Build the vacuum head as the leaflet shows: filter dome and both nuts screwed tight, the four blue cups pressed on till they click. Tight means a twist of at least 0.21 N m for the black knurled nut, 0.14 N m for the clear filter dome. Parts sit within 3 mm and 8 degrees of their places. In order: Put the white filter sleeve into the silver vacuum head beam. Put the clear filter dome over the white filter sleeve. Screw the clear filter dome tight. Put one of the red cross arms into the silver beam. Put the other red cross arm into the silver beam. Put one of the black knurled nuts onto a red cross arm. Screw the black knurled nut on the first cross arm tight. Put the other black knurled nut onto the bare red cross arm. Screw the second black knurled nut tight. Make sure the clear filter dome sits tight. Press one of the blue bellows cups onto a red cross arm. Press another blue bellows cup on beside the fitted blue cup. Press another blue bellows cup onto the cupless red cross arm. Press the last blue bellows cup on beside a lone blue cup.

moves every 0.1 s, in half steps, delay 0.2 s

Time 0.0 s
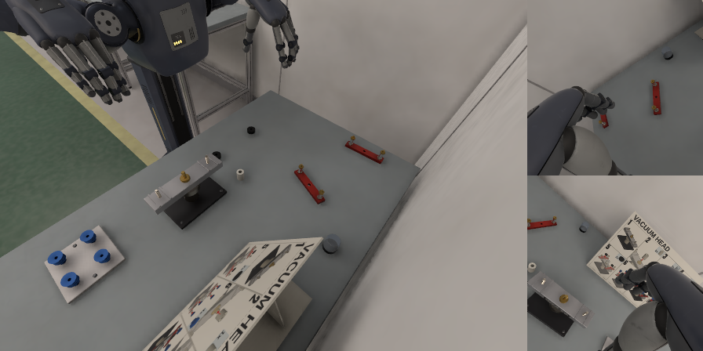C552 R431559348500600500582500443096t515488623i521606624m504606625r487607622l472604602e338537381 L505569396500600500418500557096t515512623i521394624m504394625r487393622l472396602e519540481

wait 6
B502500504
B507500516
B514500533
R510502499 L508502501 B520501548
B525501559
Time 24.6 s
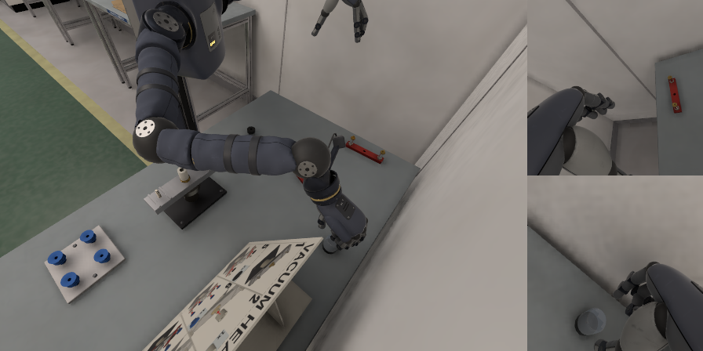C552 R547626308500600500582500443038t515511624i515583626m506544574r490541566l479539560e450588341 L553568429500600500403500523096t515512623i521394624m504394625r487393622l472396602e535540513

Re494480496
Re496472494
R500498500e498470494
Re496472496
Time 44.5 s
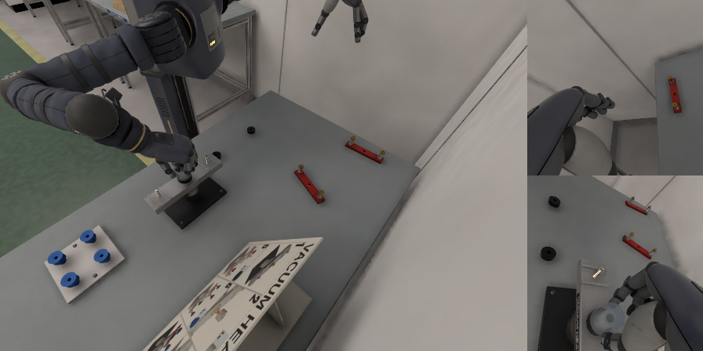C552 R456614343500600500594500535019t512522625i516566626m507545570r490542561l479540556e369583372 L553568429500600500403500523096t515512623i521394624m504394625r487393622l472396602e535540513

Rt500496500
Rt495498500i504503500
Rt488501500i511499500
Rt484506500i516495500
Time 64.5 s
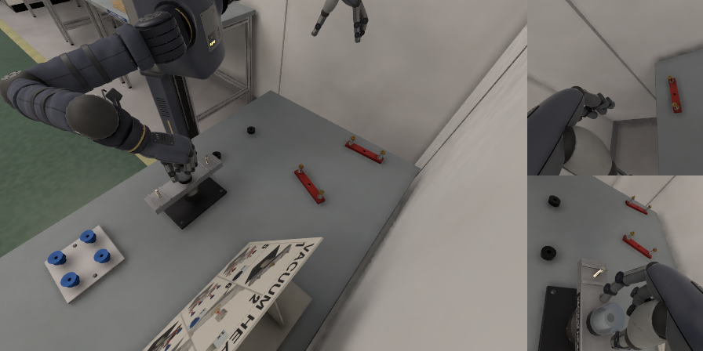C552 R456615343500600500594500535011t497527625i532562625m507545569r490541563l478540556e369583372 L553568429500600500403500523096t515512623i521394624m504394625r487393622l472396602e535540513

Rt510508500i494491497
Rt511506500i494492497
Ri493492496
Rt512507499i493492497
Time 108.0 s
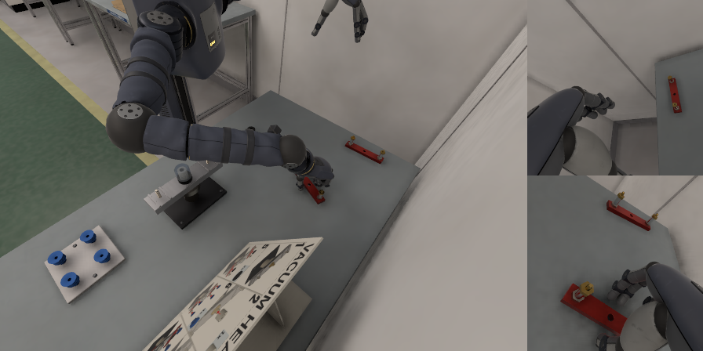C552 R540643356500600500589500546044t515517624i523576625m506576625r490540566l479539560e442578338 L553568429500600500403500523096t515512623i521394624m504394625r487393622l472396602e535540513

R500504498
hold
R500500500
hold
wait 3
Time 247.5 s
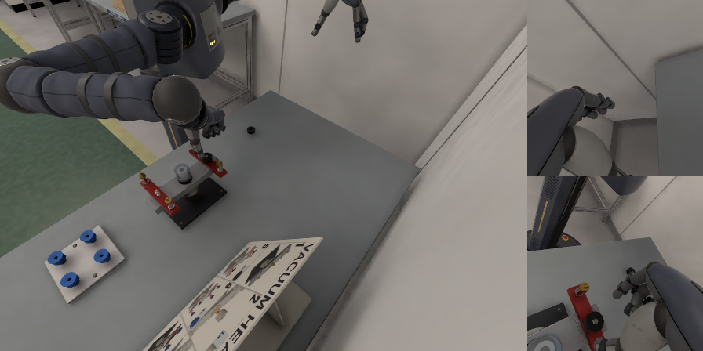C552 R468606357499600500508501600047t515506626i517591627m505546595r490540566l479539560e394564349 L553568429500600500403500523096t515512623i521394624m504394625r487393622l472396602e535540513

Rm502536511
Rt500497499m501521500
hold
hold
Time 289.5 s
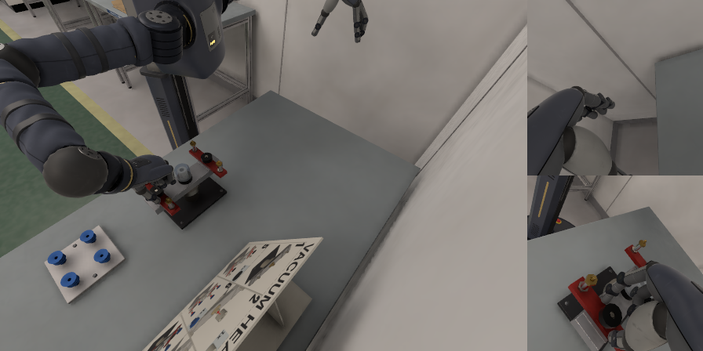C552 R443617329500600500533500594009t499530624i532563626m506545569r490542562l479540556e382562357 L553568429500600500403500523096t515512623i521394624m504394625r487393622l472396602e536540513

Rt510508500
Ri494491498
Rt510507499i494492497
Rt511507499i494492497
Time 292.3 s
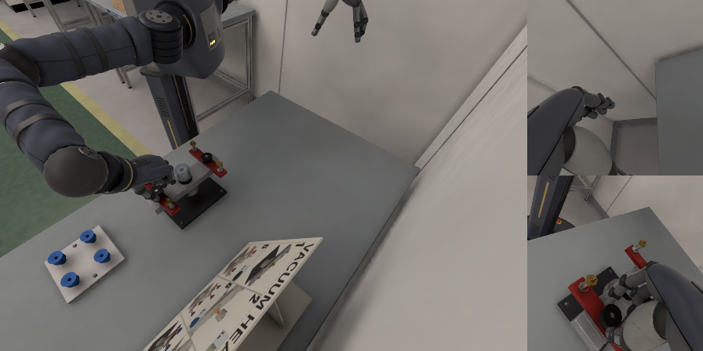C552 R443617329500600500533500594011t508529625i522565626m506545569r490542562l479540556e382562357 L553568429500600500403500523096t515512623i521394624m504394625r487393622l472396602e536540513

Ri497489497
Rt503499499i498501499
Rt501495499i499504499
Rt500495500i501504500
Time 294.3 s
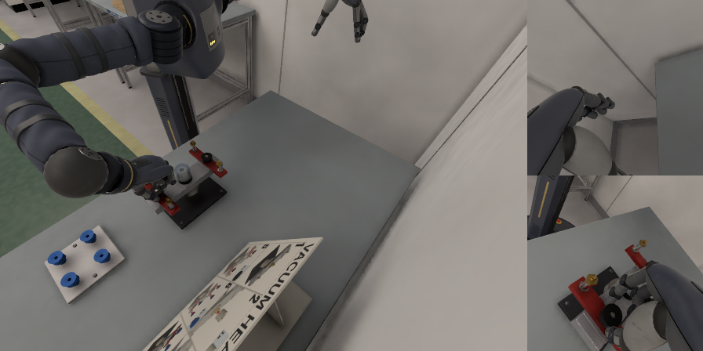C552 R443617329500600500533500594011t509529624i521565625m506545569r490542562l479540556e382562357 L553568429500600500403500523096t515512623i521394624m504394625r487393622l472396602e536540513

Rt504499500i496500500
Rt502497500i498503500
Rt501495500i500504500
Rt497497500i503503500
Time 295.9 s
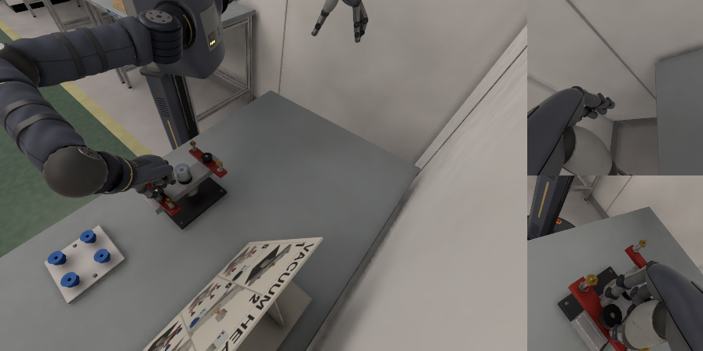C552 R443617329500600500533500594005t503533624i528561625m506545569r490542562l479540556e382562357 L553568429500600500403500523096t515512623i521394624m504394625r487393622l472396602e536540513

Rt512508497i492492496
Rt512509497i493490497
Rt511511497i495489497
hold
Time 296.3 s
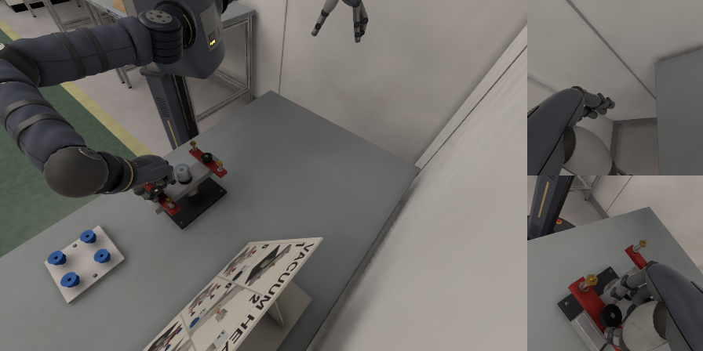C552 R443617329500600500533500594012t510528624i519566625m506545569r490542562l479540556e382562357 L553568429500600500403500523096t515512623i521394624m504394625r487393622l472396602e536540513

Rt503499500i498501500
Rt501496499i499504499
Rt500496499i501504499
Rt494498500i506501500
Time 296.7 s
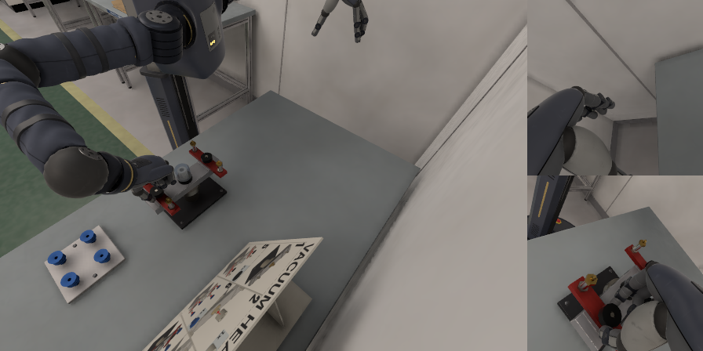C552 R443617329500600500533500594016t515526624i515568626m506545569r490542562l479540556e382562357 L553568429500600500403500523096t515512623i521394624m504394625r487393622l472396602e536540513

Rt487502500i512497500
Rt484507500i515493500
Rt489509500i511492500
Rt497509500i503492499
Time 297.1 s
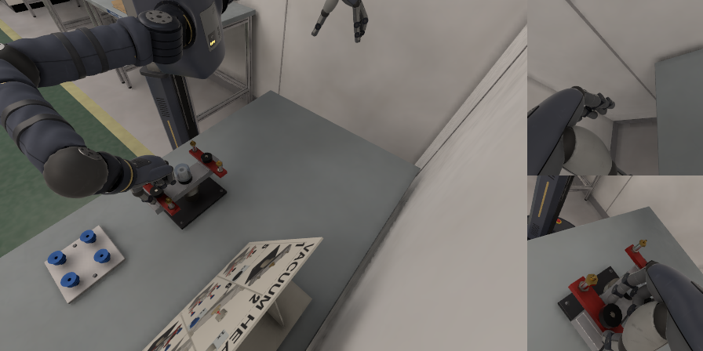C552 R443617329500600500533500594015t503526624i527567625m506545569r490542562l479540556e382562357 L553568429500600500403500523096t515512623i521394624m504394625r487393622l472396602e536540513

Rt505511499i496490498
Rt509512499i493488497
Rt510507500i494491498
hold
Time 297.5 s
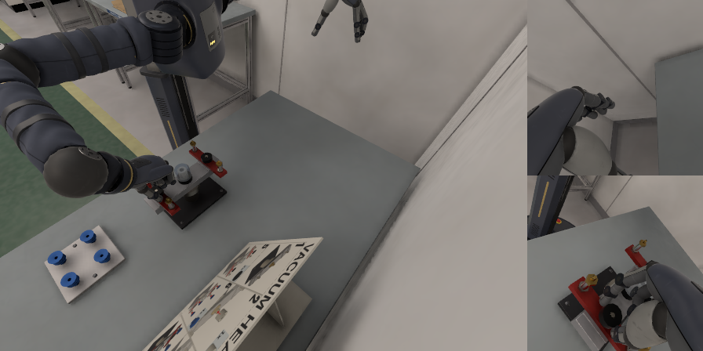C552 R443617329500600500533500594004t500534624i530561625m506545569r490542562l479540556e382562357 L553568429500600500403500523096t515512623i521394624m504394625r487393622l472396602e536540513

Rt510507499i494491497
Rt511507498i494492496
Rt512507497i493492496
Rt513508497i493491496
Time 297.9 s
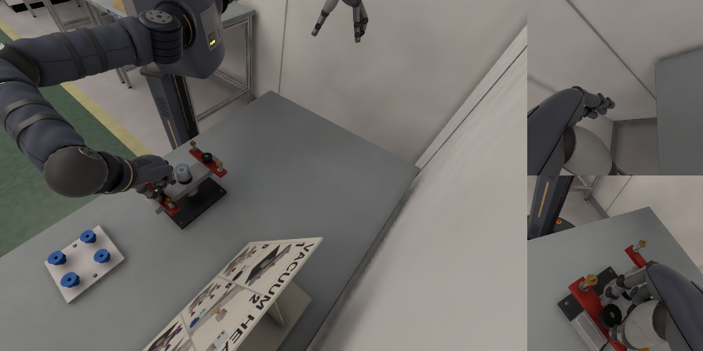C552 R443617329500600500533500594007t503532624i527563626m506545569r490542562l479540556e382562357 L553568429500600500403500523096t515512623i521394624m504394625r487393622l472396602e536540513

Rt513509497i493490496
Rt512510497i494489497
Rt510512497i496488497
Rt504500500i497500500
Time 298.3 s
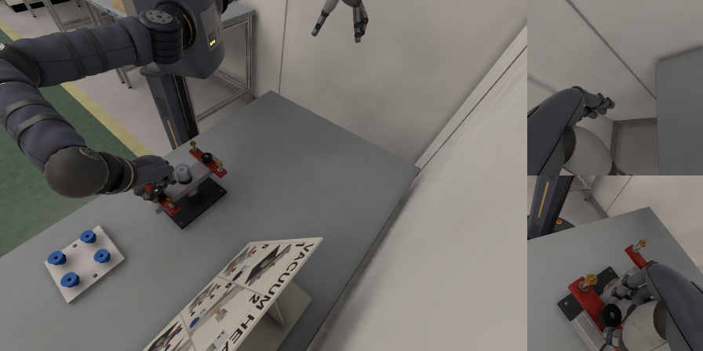C552 R443617329500600500533500594013t512528624i518566625m506545569r490542562l479540556e382562357 L553568429500600500403500523096t515512623i521394624m504394625r487393622l472396602e536540513

Rt501496500i499503500
Rt500495500i500503500
Rt496497499i504502499
Rt490501500i510499500
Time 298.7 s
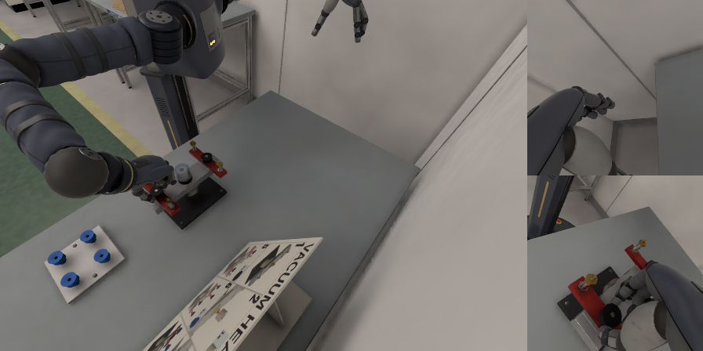C552 R443617329500600500533500594018t516525624i515569626m506545569r490542562l479540556e382562357 L553568429500600500403500523096t515512623i521394624m504394625r487393622l472396602e536540513

Rt484505500i514495500
Rt485508500i513493500
Rt493509499i507492499
Rt502510499i499490498
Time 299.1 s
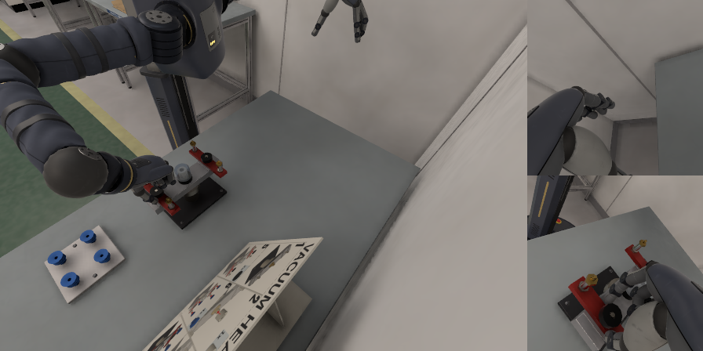C552 R443617329500600500533500594013t501527624i529566626m506545569r490542562l479540556e382562357 L553568429500600500403500523096t515512623i521394624m504394625r487393622l472396602e536540513

Rt508512499i494488497
Rt510508500
Ri494492498
Rt510506499
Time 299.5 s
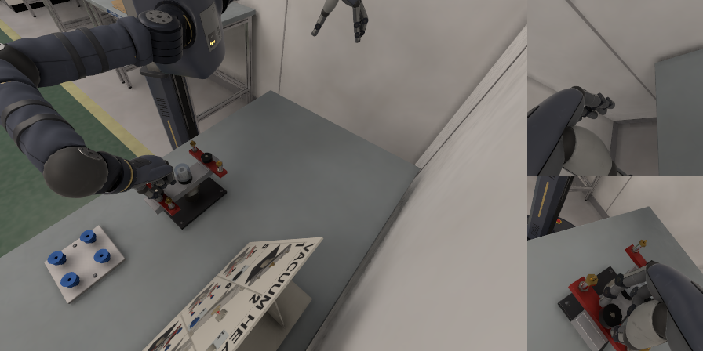C552 R443617329500600500533500594003t501534624i530559625m506545569r490542562l479540556e382562357 L553568429500600500403500523096t515512623i521394624m504394625r487393622l472396602e536540513

Rt510506498i493493497
Rt511507498i493492497
Rt512507497i493492496
Rt511509497i493491496
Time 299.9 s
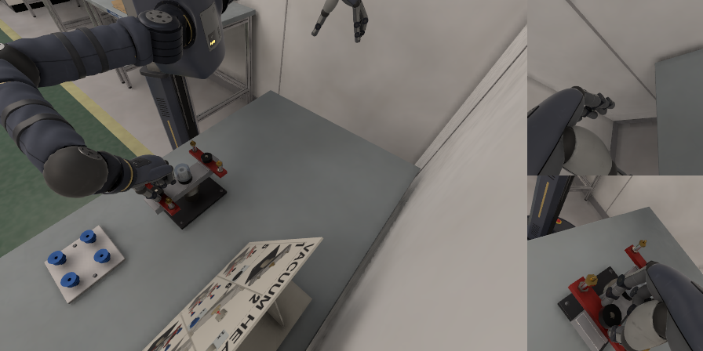C552 R443617329500600500533500594008t505531624i525563626m506545569r490542562l479540556e382562357 L553568429500600500403500523096t515512623i521394624m504394625r487393622l472396602e536540513

Rt511510497i494490497
Rt509511497i495489497
Rt504499500i496500500
Rt502497500i498502500
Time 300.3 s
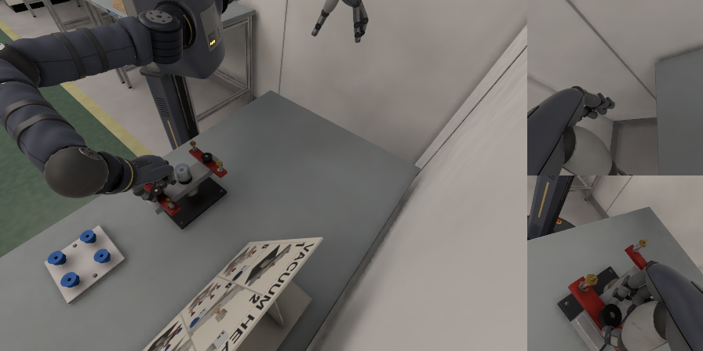C552 R443617329500600500533500594012t514528624i517566626m506545569r490542562l479540556e382562357 L553568429500600500403500523096t515512623i521394624m504394625r487393622l472396602e536540513

Rt501495500i500504500
Rt499496500i502503500
Rt492499500i507501500
Rt486503500i513497500
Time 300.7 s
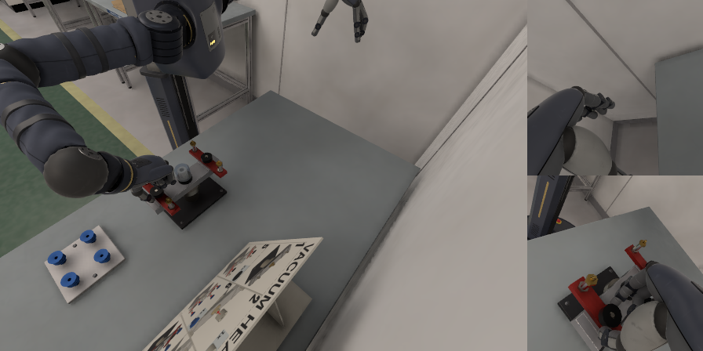C552 R443617329500600500533500594018t515524624i516569626m506545569r490542562l479540556e382562357 L553568429500600500403500523096t515512623i521394624m504394625r487393622l472396602e536540513

Rt484507500i514493500
Rt490509499i510492499
Rt499510499i502491498
Rt507511499i496489498
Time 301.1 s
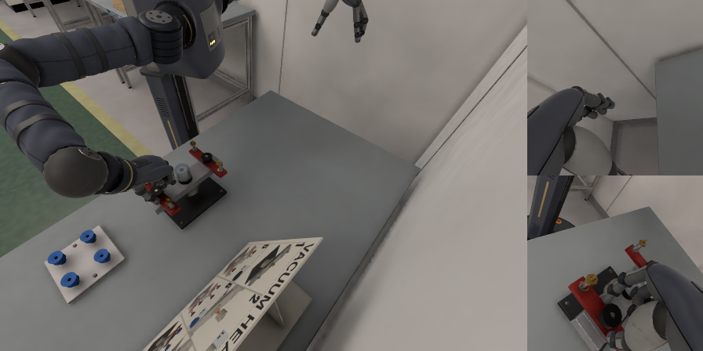C552 R443617329500600500533500594011t499529624i531564626m506545569r490542562l479540556e382562357 L553568429500600500403500523096t515512623i521394624m504394625r487393622l472396602e536540513

Rt509511499i493489497
Rt509506500i494492498
Rt509506499
Rt510506499i494493497
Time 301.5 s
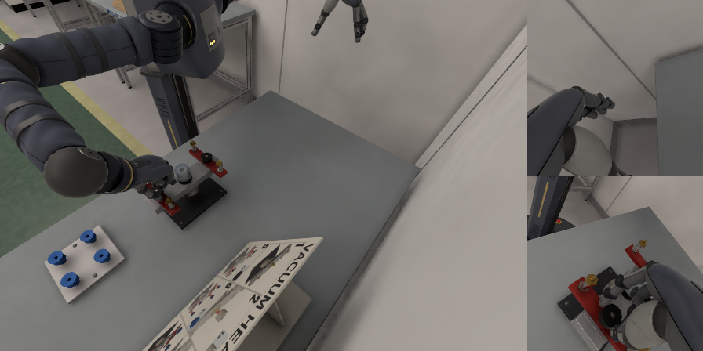C552 R443617329500600500533500594003t501534624i529560625m506545569r490542562l479540556e382562357 L553568429500600500403500523096t515512623i521394624m504394625r487393622l472396602e536540513

Rt511506499i494493497
Rt512507498i493492497
Rt512508497i493492496
Rt512509497i493491497
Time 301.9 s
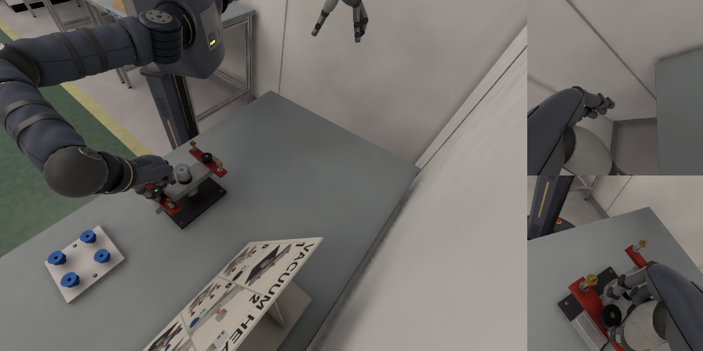C552 R443617329500600500533500594008t506531624i525563626m506545569r490542562l479540556e382562357 L553568429500600500403500523096t515512623i521394624m504394625r487393622l472396602e536540513

Rt511510497i495490497
R500500500i497489497
Rt503499500i497501500
Rt501496500i498504500
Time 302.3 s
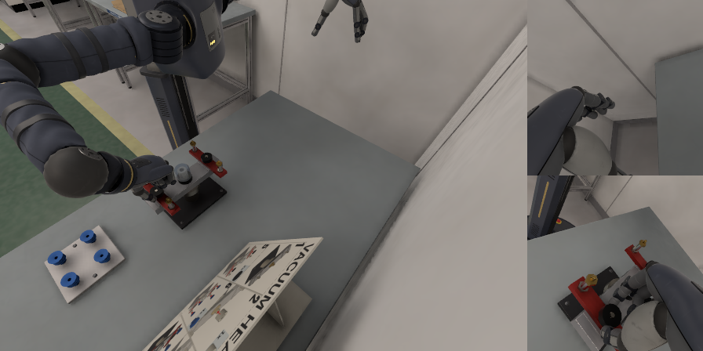C552 R443617329500600500533500594013t514528624i517566626m506545569r490542562l479540556e382562357 L553568429500600500403500523096t515512623i521394624m504394625r487393622l472396602e536540513

Rt500496500i500504500
Rt495497499i505502499
Rt488501499i511499499
Rt485506500i515494500
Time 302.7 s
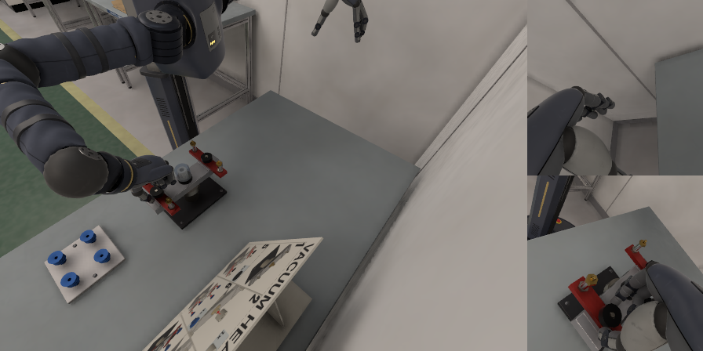C552 R443617329500600500533500594018t515524624i516570626m506545569r490542562l479540556e382562357 L553568429500600500403500523096t515512623i521394624m504394625r487393622l472396602e536540513

Rt487508500i513493500
Rt495509500i505492500
Rt503511499i497490498
Rt509512499i493488497
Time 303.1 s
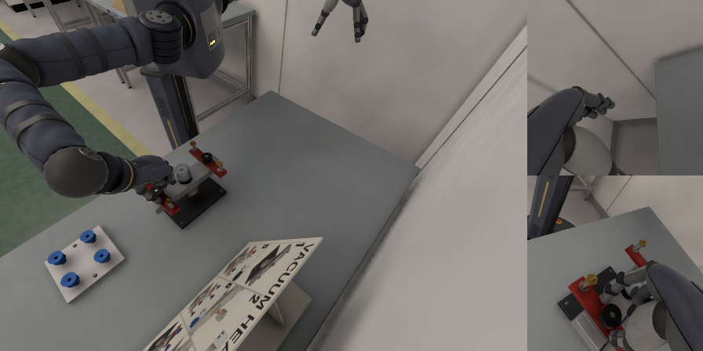C552 R443617329500600500533500594008t498531624i532563625m506545569r490542562l479540556e382562357 L553568429500600500403500523096t515512623i521394624m504394625r487393622l472396602e536540513

Rt510507500i494491498
R500500500t510506500
Rt510506499i494492497
Rt511506498i494492496
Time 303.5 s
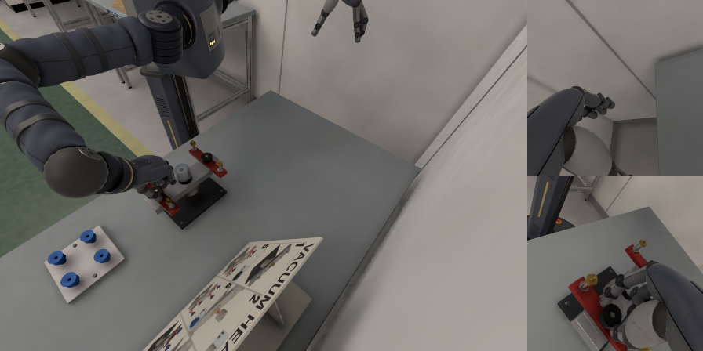C552 R443617329500600500533500594004t502534624i529561626m506545569r490542562l479540556e382562357 L553568429500600500403500523096t515512623i521394624m504394625r487393622l472396602e536540513

Rt512507498i493492496
Rt512508497i493492496
Rt512509498i493491497
Rt512510497i494490497
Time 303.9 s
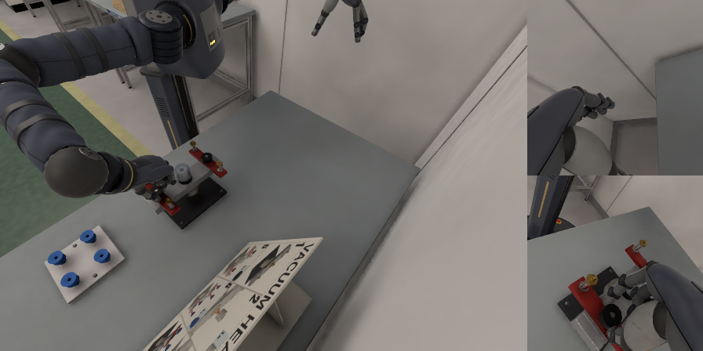C552 R443617329500600500533500594010t506530624i524564625m506545569r490542562l479540556e382562357 L553568429500600500403500523096t515512623i521394624m504394625r487393622l472396602e536540513

Ri495489497
Rt505500500i496500500
Rt503497500i498502500
Rt502496500i500504500
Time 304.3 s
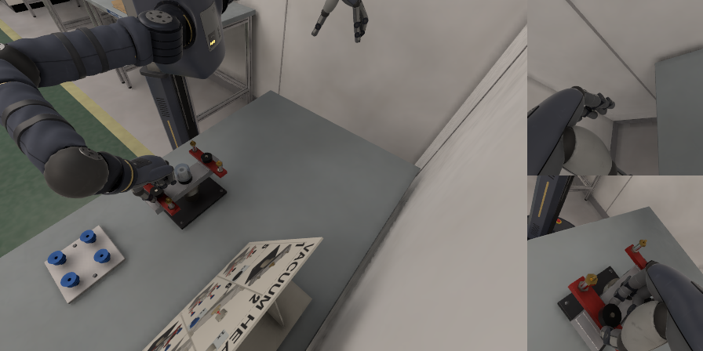C552 R443617329500600500533500594014t514527624i515567626m506545569r490542562l479540556e382562357 L553568429500600500403500523096t515512623i521394624m504394625r487393622l472396602e536540513

Rt498497499i503502499
Rt491500499i509500499
Rt485504500i514496500
Rt485507500i514493500
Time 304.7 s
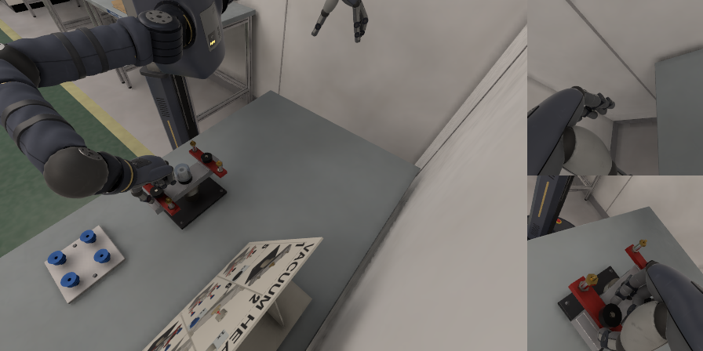C552 R443617329500600500533500594019t512524624i519570625m506545569r490542562l479540556e382562357 L553568429500600500403500523096t515512623i521394624m504394625r487393622l472396602e536540513

Rt492509500i508492500
Rt500510500i500491499
Rt507512499i494489498
Rt509511499i493488497
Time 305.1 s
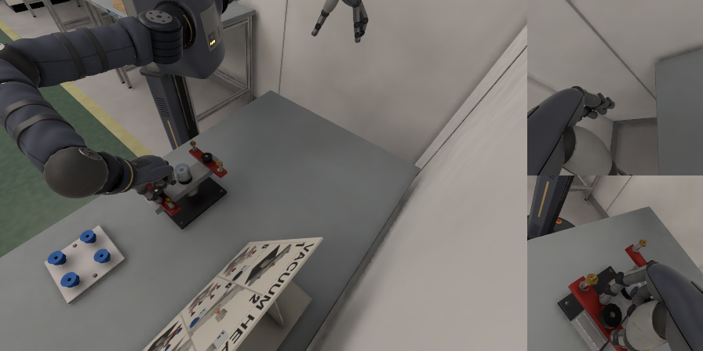C552 R443617329500600500533500594006t499532624i532562625m506545569r490542562l479540556e382562357 L553568429500600500403500523096t515512623i521394624m504394625r487393622l472396602e536540513

Rt510507499i494491497
Rt510506499
Rt511507499i494491497
Rt511507498i493492496
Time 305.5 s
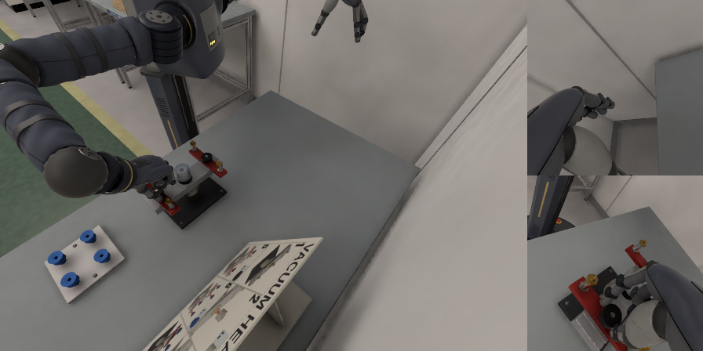C552 R443617329500600500533500594005t501533624i529561626m506545569r490542562l479540556e382562357 L553568429500600500403500523096t515512623i521394624m504394625r487393622l472396602e536540513

Rt512508498i492492497
Rt513508497i492491496
Rt513510497i494489497
Rt511511497i496488497
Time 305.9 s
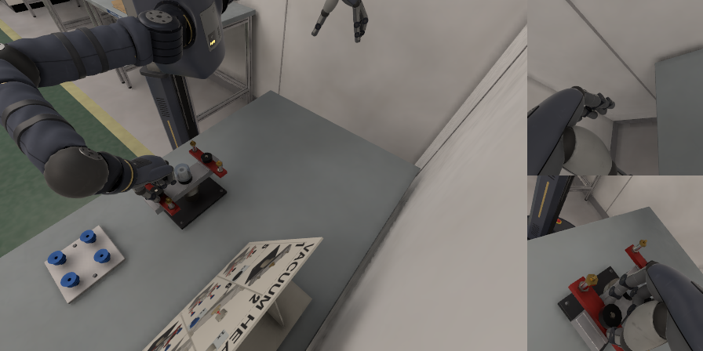C552 R443617329500600500533500594011t508529624i521566626m506545569r490542562l479540556e382562357 L553568429500600500403500523096t515512623i521394624m504394625r487393622l472396602e536540513

Ri498488497
Rt502498499i498501499
Rt501495499i499504499
Rt499495499i501504499
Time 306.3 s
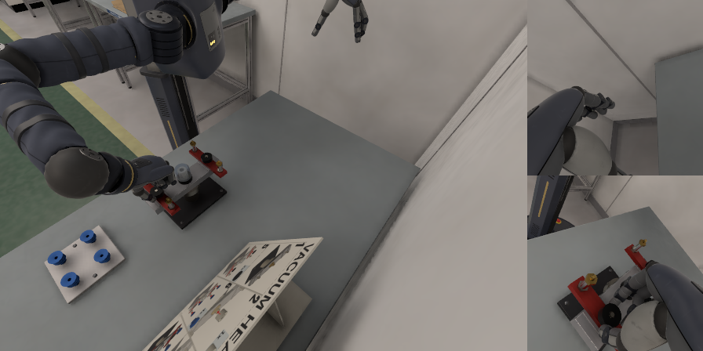C552 R443617329500600500533500594013t516528624i516567626m506545569r490542562l479540556e382562357 L553568429500600500403500523096t515512623i521394624m504394625r487393622l472396602e536540513

Rt493498500i506501500
Rt487502500i512497500
Rt484507500i515493500
Rt489509500i511492500
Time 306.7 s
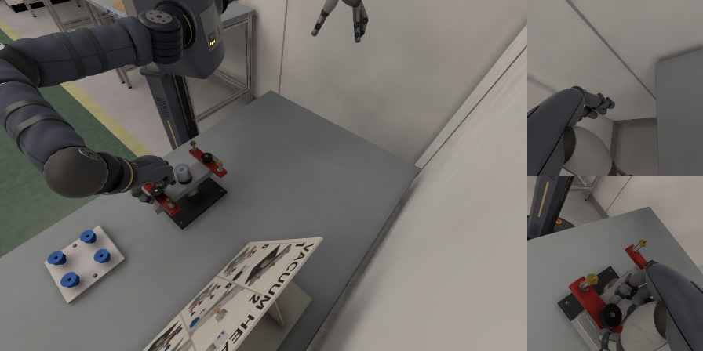C552 R443617329500600500533500594019t509524624i522569625m506545569r490542562l479540556e382562357 L553568429500600500403500523096t515512623i521394624m504394625r487393622l472396602e536540513

Rt496509500i503492499
Rt505511499i496490498
Rt509512499i493488497
Rt510507500i494491498
